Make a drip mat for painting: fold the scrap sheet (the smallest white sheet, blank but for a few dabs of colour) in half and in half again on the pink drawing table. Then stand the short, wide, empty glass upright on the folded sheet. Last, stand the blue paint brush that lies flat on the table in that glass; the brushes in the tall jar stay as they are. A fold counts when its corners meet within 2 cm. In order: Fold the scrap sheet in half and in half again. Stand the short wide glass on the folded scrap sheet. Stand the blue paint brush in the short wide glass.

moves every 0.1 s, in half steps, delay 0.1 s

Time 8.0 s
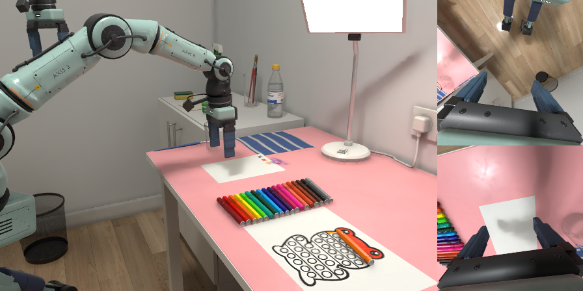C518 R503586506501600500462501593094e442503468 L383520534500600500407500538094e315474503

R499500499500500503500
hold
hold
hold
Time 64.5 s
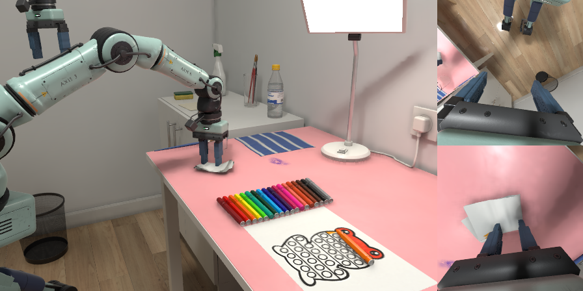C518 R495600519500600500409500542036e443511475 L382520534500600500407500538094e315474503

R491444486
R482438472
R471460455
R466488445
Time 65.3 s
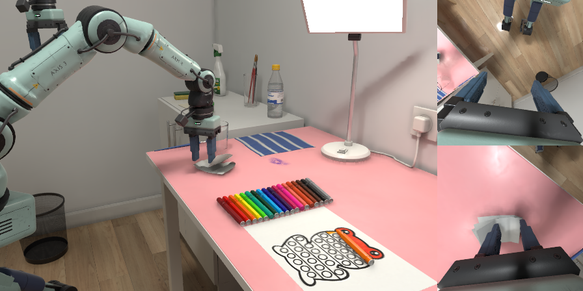C518 R490596510500600500409500542043e440500469 L383520534500600500407500538094e315474503

R501540496
R501520499500500500494
R501484499
R503458500500500500490
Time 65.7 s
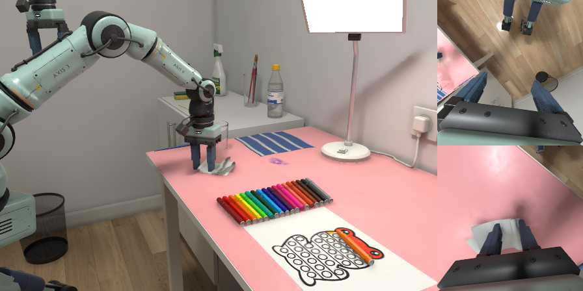C518 R490600510500600500409500542037e441502470 L382520534500600500407500538094e315474503

R515430508
R529416516500500500490
R539420522500500500489
R544434524
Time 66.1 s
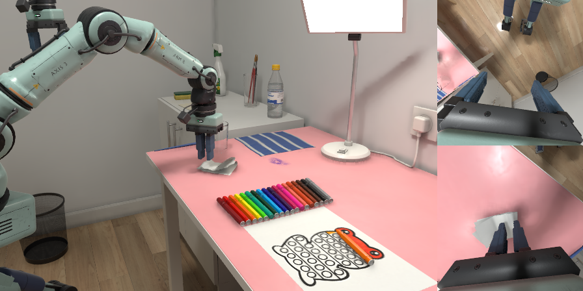C518 R493589512500600500409500542016e440500469 L382520534500600500407500538094e315474503

R533456517
hold
hold
hold
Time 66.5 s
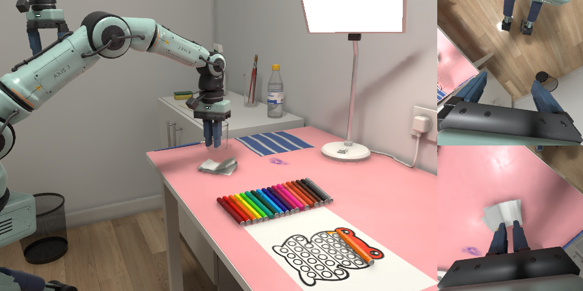C518 R498583514500600500409500543016e441502470 L383520534500600500407500538094e315474503

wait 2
R517518502
R534534504
R547554505
R550560505
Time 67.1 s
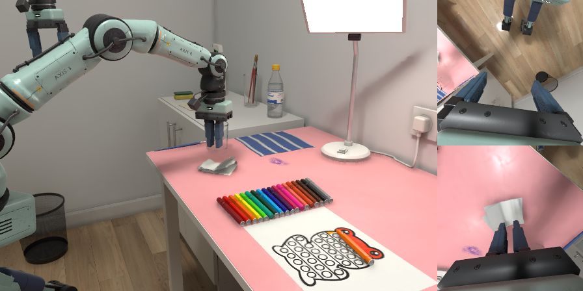C518 R500586514500600500409500542016e443508472 L382520534500600500407500538094e315474503

R540562504
R527560500
R515556498
R510552498
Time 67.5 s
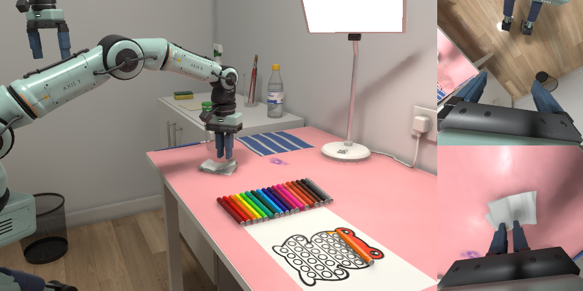C518 R506595514500600500409500543016e447517474 L383520534500600500407500538094e315474503

R506536500
hold
R501510499
hold
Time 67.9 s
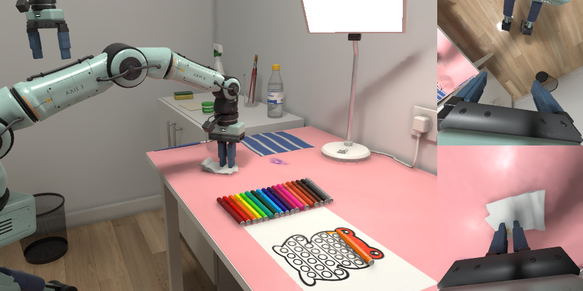C518 R507600514500600500409500542016e448519474 L382520534500600500407500538094e315474503

hold
hold
R500484497 L527516495493486493493
R500460497 L553534486484468488484
R501438499500492497500 L587554479475450480500
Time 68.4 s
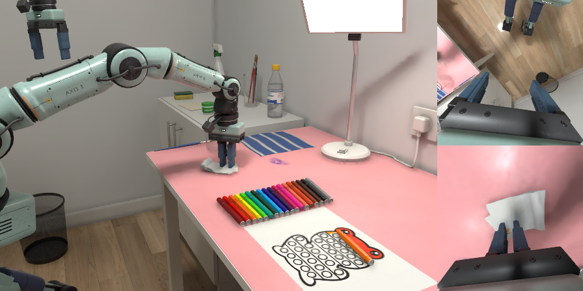C518 R507599514500600500409500542016e448519474 L385522533503600497405503532078e317474503

R503428500501482496503 L606566473469438474490
R504442498503468494500 L619570471466430472500
R507462498504456493504 L625574470463426469490
R510480495505440491500 L628574470463424469500
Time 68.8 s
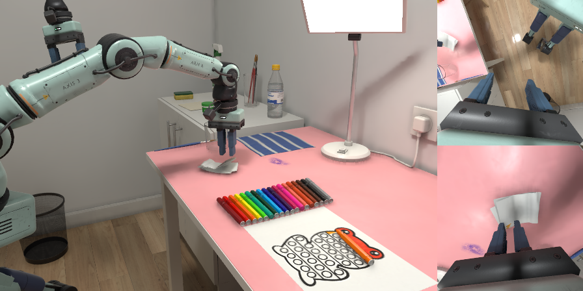C518 R508589514502600502405502530023e446513472 L402532529519597484402519497058e323478506

R513488495508426488503 L628574473462424468490
R513492495509418487500 L626574475463424469500
R513492495509412487504 L628572476465424468491
R513494495509412487500 L626572477465424468500
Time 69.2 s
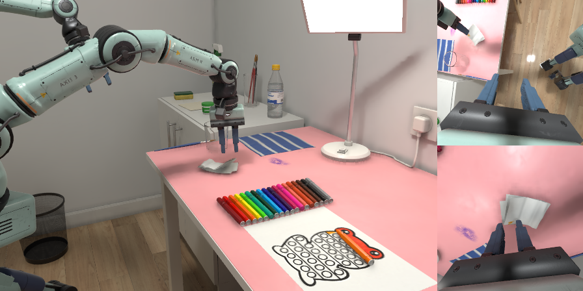C518 R510588513507599508401508490030e447509467 L422544524542588478416529454039e329481509

R513494495509410487503 L626572477463424466490
R511494494511410485500 L625572479463426466500
R511494494511410485504 L627572480462426468490
R510494495511410485500 L625572482463426469500
